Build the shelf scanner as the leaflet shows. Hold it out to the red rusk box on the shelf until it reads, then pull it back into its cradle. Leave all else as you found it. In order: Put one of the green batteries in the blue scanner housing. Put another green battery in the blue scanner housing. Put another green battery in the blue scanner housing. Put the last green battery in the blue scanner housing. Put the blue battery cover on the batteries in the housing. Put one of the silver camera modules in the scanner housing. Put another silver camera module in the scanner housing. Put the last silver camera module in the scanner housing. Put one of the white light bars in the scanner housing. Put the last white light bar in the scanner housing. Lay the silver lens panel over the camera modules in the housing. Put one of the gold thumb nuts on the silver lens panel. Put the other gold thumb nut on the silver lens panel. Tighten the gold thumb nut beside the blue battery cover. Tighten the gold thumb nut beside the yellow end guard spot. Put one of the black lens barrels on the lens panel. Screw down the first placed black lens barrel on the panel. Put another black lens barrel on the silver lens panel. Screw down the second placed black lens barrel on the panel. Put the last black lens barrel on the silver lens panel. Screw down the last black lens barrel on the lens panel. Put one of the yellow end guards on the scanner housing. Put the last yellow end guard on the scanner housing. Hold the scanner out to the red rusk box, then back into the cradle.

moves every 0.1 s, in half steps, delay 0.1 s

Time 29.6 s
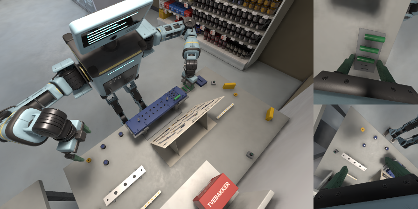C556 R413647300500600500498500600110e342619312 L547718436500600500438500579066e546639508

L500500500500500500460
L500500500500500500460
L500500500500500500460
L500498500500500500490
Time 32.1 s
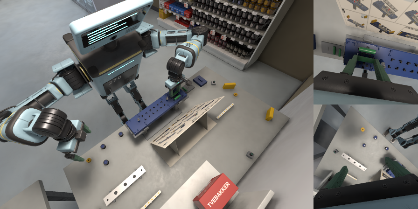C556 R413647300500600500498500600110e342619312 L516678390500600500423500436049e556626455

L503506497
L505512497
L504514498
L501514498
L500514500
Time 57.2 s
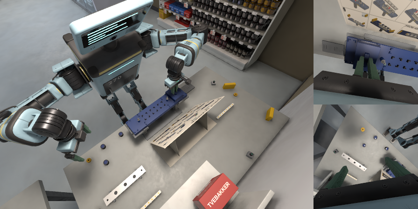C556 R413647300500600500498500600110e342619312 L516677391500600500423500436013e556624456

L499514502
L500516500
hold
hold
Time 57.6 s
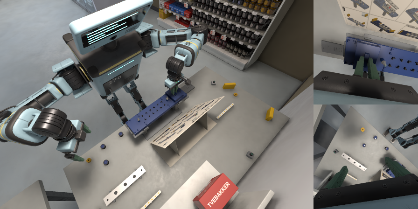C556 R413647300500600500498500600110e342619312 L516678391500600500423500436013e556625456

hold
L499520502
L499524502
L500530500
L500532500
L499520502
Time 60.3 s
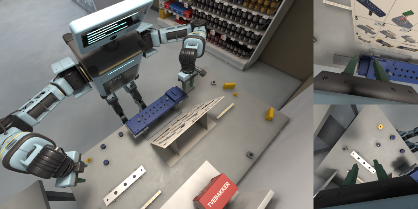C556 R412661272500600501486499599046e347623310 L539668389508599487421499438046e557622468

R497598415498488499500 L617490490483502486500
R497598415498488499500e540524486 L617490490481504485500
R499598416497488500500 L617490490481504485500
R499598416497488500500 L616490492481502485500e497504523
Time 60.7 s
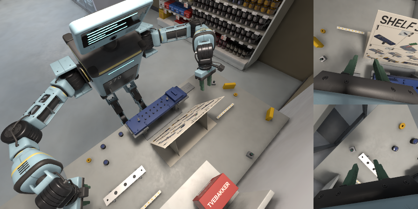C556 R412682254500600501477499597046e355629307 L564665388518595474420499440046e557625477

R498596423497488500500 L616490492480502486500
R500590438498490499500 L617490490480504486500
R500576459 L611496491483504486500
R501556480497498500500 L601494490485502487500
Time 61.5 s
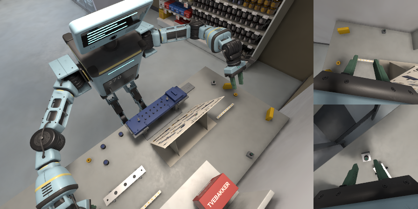C556 R412707237500600500469500595046e374641304 L606663385532582453418500443046e557629479

R500500500
hold
hold
R493518502500502500500 L500500500
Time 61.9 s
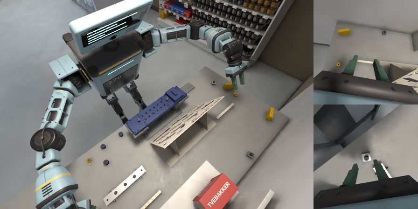C556 R412707237500600500469500595046e375641304 L607663384533582453418500443046e557629479

R486536504500504500500
R486546504
R494544501
R500536500
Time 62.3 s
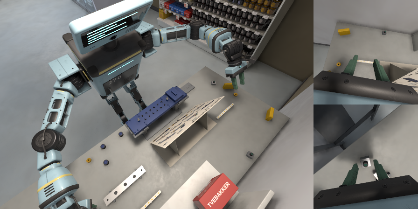C556 R409715238500600500471500596046e374644304 L607663384533582453418500443046e557629479

R502526501
hold
R500504500
hold
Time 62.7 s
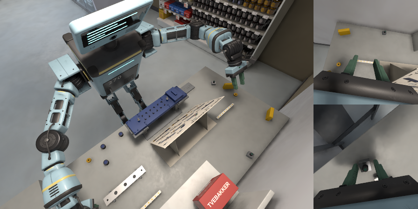C556 R409719238500600500471500596046e375647305 L607663385533582453418500443046e557629479

hold
R500500500500500500460
R500500500500500500460
R500500500500500500460
hold
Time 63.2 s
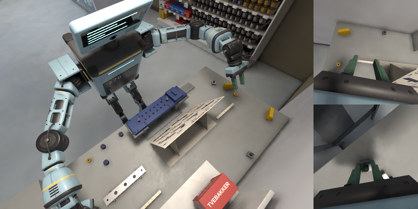C556 R409719238500600500471500596029e375647305 L607663384533582453418500443046e557629479

R500496500
R500478500
R503458503500502500500
R515444526500508500500
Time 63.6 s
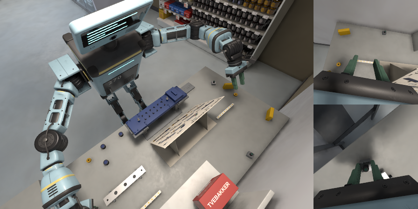C556 R410716238500600500471500596029e375646305 L607663384533582453418500443046e557629479

R526436550500514500500
R534436569500520500500
R545440587501526498500
R552444600503528500500
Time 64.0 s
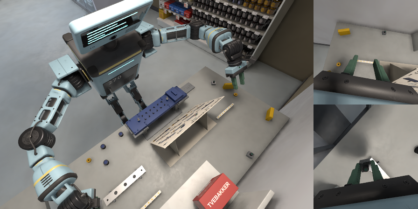C556 R416703250500600499483501599029e364639305 L607663384533582453418500443046e557629479

R554444604503530500500e476472504
R554444604502530501500e487472503
R554446604502530501500e500476500
R557446604503530500500
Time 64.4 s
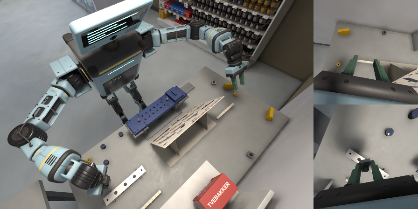C556 R427691272500600499505501600029e358634306 L607663385533582453418500443046e557629479

R557446604503530500500
R554446604502530501500
R554444604500530500500
R556446605501530498500e545470496
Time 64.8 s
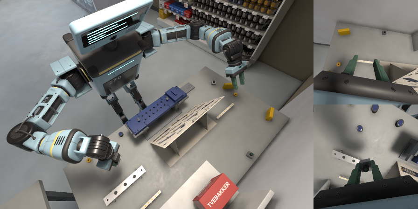C556 R439680294500600499527501596029e362629305 L607663384533582453418500443046e557629479

R556448605503530500500e552466496
R556450605502530501500 Le500494500
R557456607502530501500
R559460608501530498500
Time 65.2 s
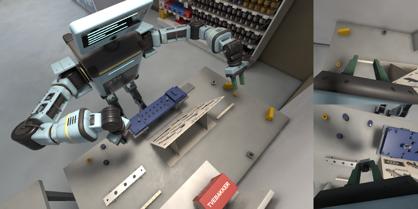C556 R451668317500600499548501588029e373622304 L607662384533582453418500443046e557629479

R556472611503532500500
R558484612500532500500
R558502612500530500500
R552524600501526498500e588490526
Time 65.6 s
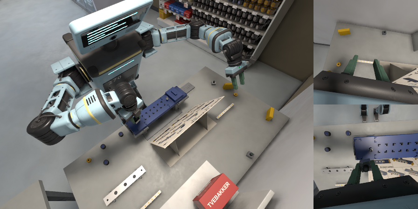C556 R461664338500600500565500576029e392616307 L607663384533582453418500443046e557628479

R538552573503520500500
R523564545503512500500
R509554518
R502534504
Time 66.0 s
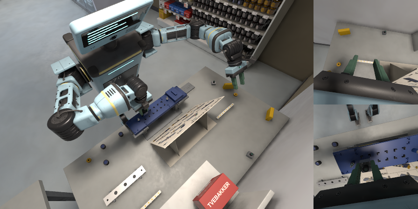C556 R470674355500600501576500565029e407618311 L607663385533582453418500443046e557629479

R500516500
hold
hold
hold
R501506496499502502500
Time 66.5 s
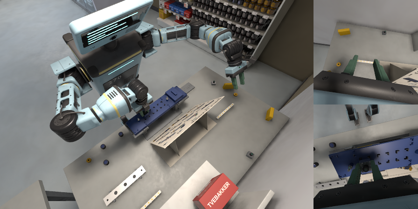C556 R471677355500600501576499565029e408620311 L607663384533582453418500443046e557629479

R502514494499504502500
R501520496
R501520498
R501516498
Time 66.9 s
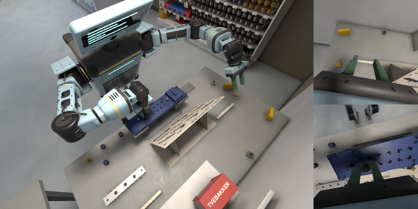C556 R471681354499600500577500564029e408622311 L607663384533582453418500443046e557629479

R500512500
R500508500
hold
hold
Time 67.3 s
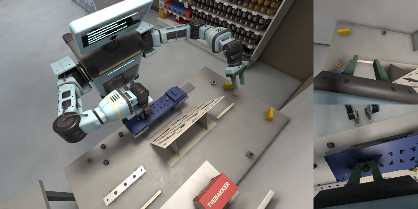C556 R471683354500600500577500564029e408623310 L607663385533582453418500443046e557629479

R500502500500500500510
R500502500500500500509
hold
R500500500
R500484500
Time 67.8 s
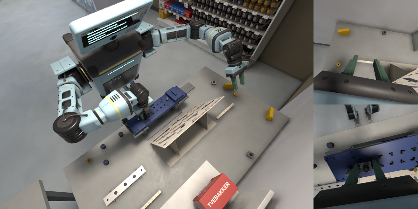C556 R471683354500600500577500564038e408623310 L607663384533582453418500443046e557629479

R500456500
R487438481500490500500
R462440448500472500500
R440456419500456500500e405484474
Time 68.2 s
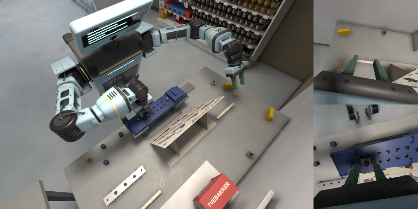C556 R470675353500600500575500566038e406620310 L607663385533582453418500443046e557629479

R428474405500448500500
R426486401500444500500
R426490401500442500500
R426490401500442500500
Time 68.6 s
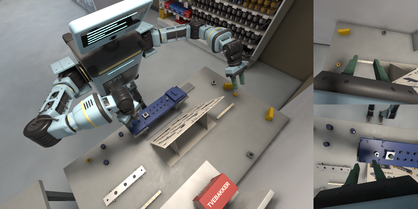C556 R455668334500600500546500589038e384619305 L607663384533582453418500443046e557628479

R426492401500444500500
R425492399497444500500
R425490399497442500500e420506512
R426492401499442502500e430502515
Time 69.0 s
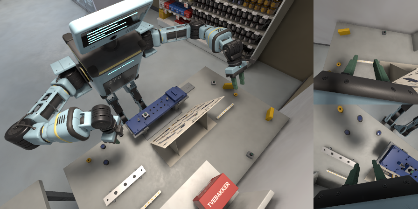C556 R439666312501600500505500600038e364624305 L607663384533582453418500443046e557628479

R426492401500442500500
R428496402500444500500
R427498403499444502500
R435498415499450502500
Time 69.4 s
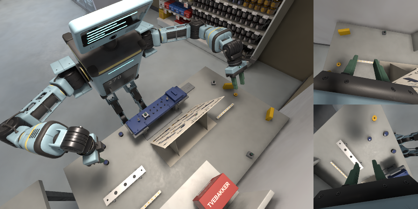C556 R423665290501600501463500593038e350625308 L607663385533582453418500443046e557628479

R451498434500462500500
R470500457498476499500
R488500483497488500500
hold
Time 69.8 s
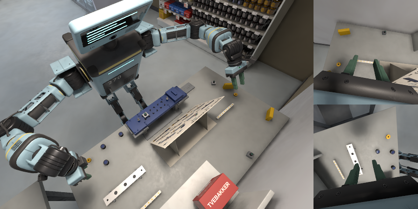C556 R412664276501600501438500579038e345627310 L607663384533582453418500443046e556628479

hold
R500500500
B500501498
B501505492
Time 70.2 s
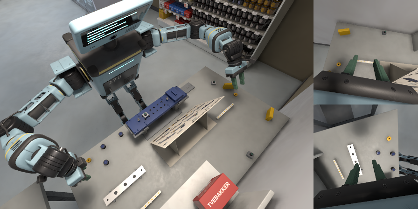C556 R412664276500600500437500578038e345627310 L607663385533582453418500443046e556628479

B501510483
B502515474
B503520465
B504524458
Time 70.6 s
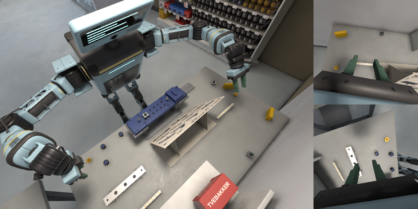C556 R407664278500600500441500580038e343627315 L607663378531582451415500447046e561628475

B505527451
B506530446
B506533442
B506535439
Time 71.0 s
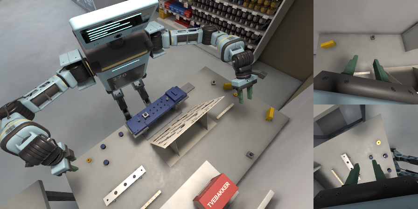C556 R395664286500600500453500588038e336627333 L607663356523582448408500460046e575628459

L502500501 B507537436
B507537435
B507536436
B506534439
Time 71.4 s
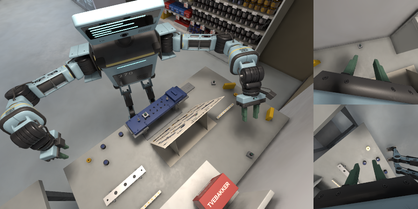C556 R380664300500600499471501596038e331627357 L602663328513582444402500478046e590628435

B506532442
B506530446
B505528451
B504524458
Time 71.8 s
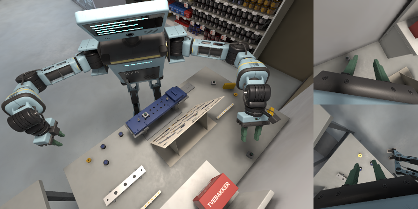C556 R370664313500600499486501599038e331627380 L593662306504582443400500494046e600628410

B503519466
B502515474
B501510483
B500505492
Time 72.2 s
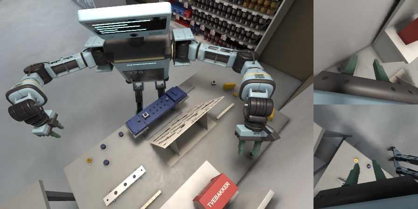C556 R364664325500600499499501600038e333627394 L584663290496582443400500506046e603628395

hold
hold
hold
hold
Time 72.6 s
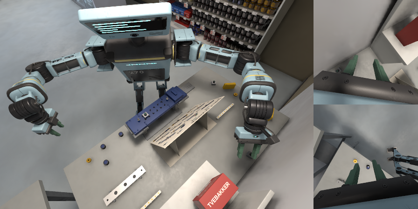C556 R363664327500600500500500600038e333627396 L583662288496582443400500508046e604628393

hold
hold
hold
L506500504504518484500
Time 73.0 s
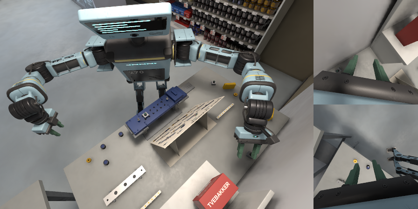C556 R363664327500600500500500600038e333627395 L583663288496582443400500508046e604628393

L514502508508538468500
L522502510512558454500
L526502514516572444500
L528502516520580442500
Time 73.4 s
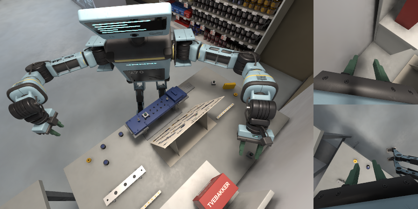C556 R363664327500600500500500600038e333627395 L587663290500586449412524540046e603627392

L530502516522584444500
L530502516524586446500
L530500514526586450500e488482484
L532504516528586452500
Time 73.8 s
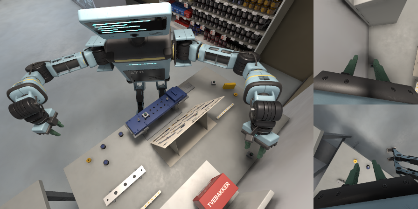C556 R363664327500600500500500600038e333627395 L593663293509592462468539586046e601625390

L534508518530588456500
L540526520534588458500
L548542524534586462500
L556572526528568472500
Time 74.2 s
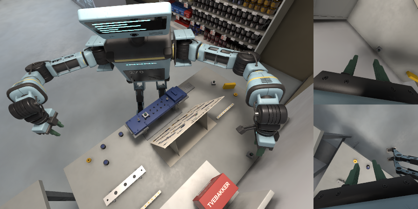C556 R363664327500600500500500600038e333626396 L601667298518595475539517591046e600623387

L560596528520546482500
L560610526512524492500
L554608522504508498500
L542602518e510532514
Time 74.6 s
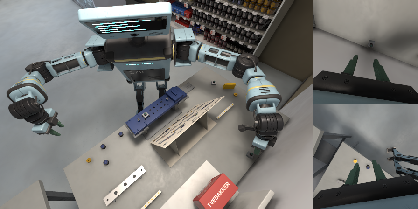C556 R363664327500600500500500600038e333626396 L614688303522596481565500576046e602630390

L530590514e504524506
L518566508
L506542502
L500524502
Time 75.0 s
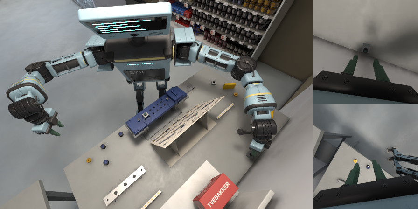C556 R363664327500600499500501600038e333626396 L620705306522596481565500576046e603636391

L500506500
hold
hold
L500520498
L500540494
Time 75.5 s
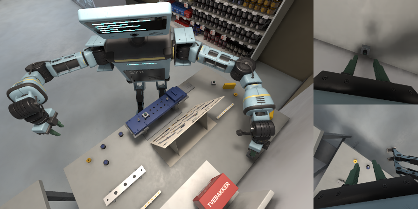C556 R363664327500600500500500600038e333627396 L620707306522596481565500576046e603637391

L500548494
L500546494
L500538496
L498526496
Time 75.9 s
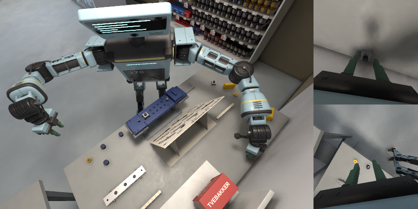C556 R363664327500600500500500600038e333627396 L620716305522596481564500576046e601641388

L500512498
L500504500
hold
hold
L500500500500500500460
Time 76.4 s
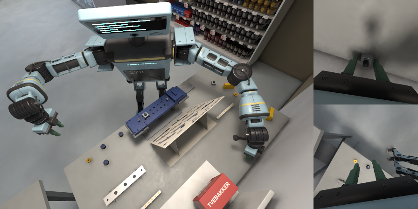C556 R363664327500600500500500600038e333627396 L620720305522596481565500576046e600643387

L500500500500500500460
L500500500500500500460
L500500500500500500470
L500496500
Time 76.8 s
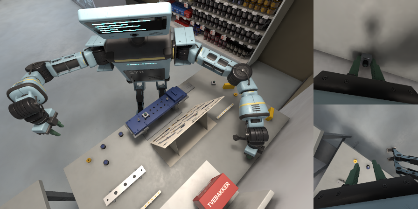C556 R363664327500600500500500600038e333627396 L620720305522596481565500576029e600643387

L500480500
L498460500
L488430506502500502500
L474408514506500506500
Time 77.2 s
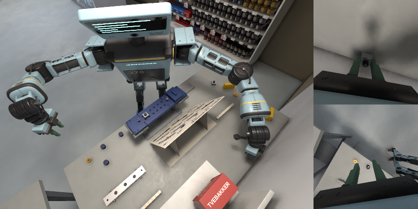C556 R363664327500600500500500600038e333627396 L620717305522596481565500576029e601641388

L460400520508500508500
L450404522508500510500
L448406524510498510500e506460510
L446404524510500510500
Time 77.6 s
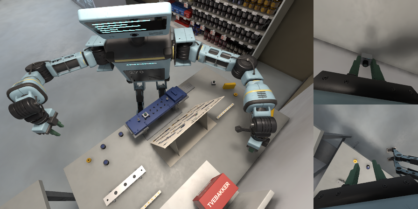C556 R363664327500600500500500600038e333627396 L612695308517597485565500576029e604633393

L446404526510500512500
L444408528510500512500
L440410528512500512500
L436414528512500512500
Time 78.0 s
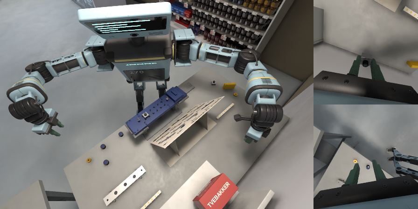C556 R363664327500600500500500600038e333626396 L600675314509599491565500576029e604626394

L434434530510500510500
L436458528508500508500
L452486522506500506500
L470506514504500504500
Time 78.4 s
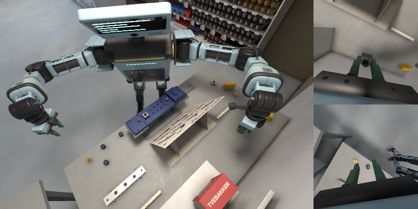C556 R363664327500600500500500600038e333626396 L586661320502600498565500576029e603622393

L486512506
hold
L498500500500500502500
hold
